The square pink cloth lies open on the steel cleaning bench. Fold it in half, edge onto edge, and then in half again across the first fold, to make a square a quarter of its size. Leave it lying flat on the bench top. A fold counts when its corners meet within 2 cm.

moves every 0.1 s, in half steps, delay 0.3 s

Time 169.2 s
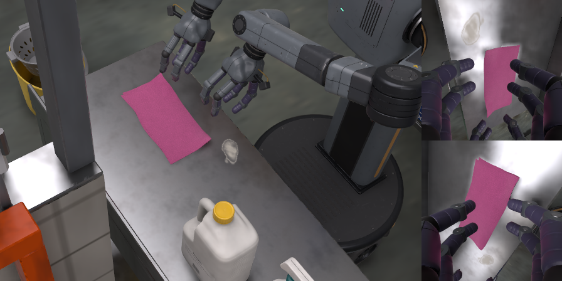C555 R502875570470590468542542581053t522464676i522536676m478536676r478464676e535806694 L535870537465591478423458451059t522539676i522461676m478461676r478539676e617773469

R490482469514468497500e465500454 L535474473506500487500t500504500i500496500m500496500r500504500
R488484468514468497500t500498500i500503500m500503500r500497500e464500450 L535478471506498489500t500503500i500496500m500496500r500504500
R488488468514468497500 L537482468508498488500t500504500i500496500m500496500r500504500
R485488466514468497500t500497500i500502500m500503500r500497500 L536482466508500488500t500504500i500496500m500496500r500504500
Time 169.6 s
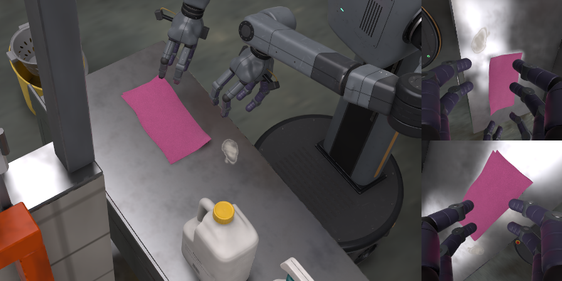C555 R500870564480594472520532593058t522462676i522538676m478538676r478462676e528806686 L542863531473595483420468449069t522544676i522456676m478456676r478544676e627773463

R487490464516468497500m500502500r500498500 L536482466508500488500t500504500i500496500m500496500r500504500
R487492466516468497500t500497500i500503500m500502500r500498500 L537484468508500488500t500503500i500496500m500496500r500504500
R487492466514468497500r500498500 L537486468506500489500t500504500i500496500m500496500r500504500
R487492466514468497500t500498500i500503500m500503500r500497500 L537488468506500487500t500504500i500496500m500496500r500504500
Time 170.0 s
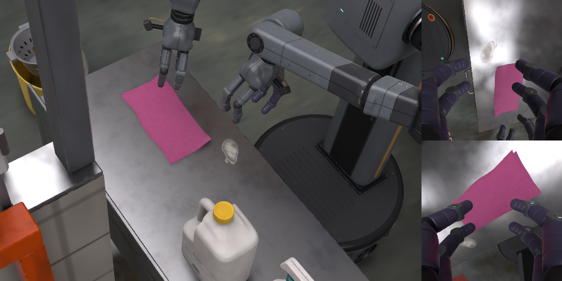C555 R497868557489597479496521598062t522459676i522541676m478541676r478459676e520807674 L551859525481597488418477448078t522549676i522452676m478452676r478548676e638775458

R488494470514468497500r500498500 L533490469508500486500t500504500i500496500m500496500r500504500
R489496474514468497500t500498500i500502500m500503500r500497500 L527492472508500488500t500504500i500496500m500496500r500504500e531504492
R490496478514468499500r500498500 L524494477506498489500i500496500m500496500r500504500
R492496481512470500500t500497500i500503500m500502500r500497500 L519494484506498489500t500504500i500496500m500496500r500504500
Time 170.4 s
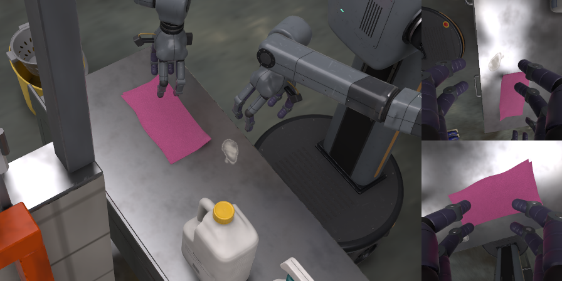C555 R495866550496599488472510596068t522457676i522543676m478543676r478457676e514807660 L559856518490599493416488447087t522553676i522447676m478447676r478553676e648778454

R495498487510476498500m500502500r500498500 L514496489506500491500i500496500m500496500r500504500
R496498491508484498500 L509496492503500493500
R499498494504492499500 L503498495t500501500
R500500500
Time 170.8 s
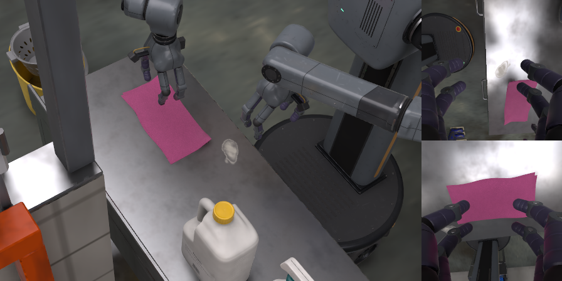C555 R493865545499600498451502587072t522454676i522545676m478545676r478454676e512806650 L564854513498600499416497446096t522558676i522442676m478442676r478557676e652779453

R500500502
hold
R502504500
R507526503
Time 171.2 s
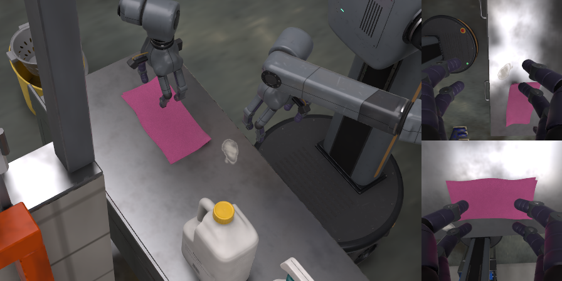C555 R493865544500600500446500584074t522453676i522546676m478546676r478454676e511806648 L565854512500600499416499446099t522559676i522441676m478441676r478559676e652779453

R514550508
R516566511
R516574511
R514578510
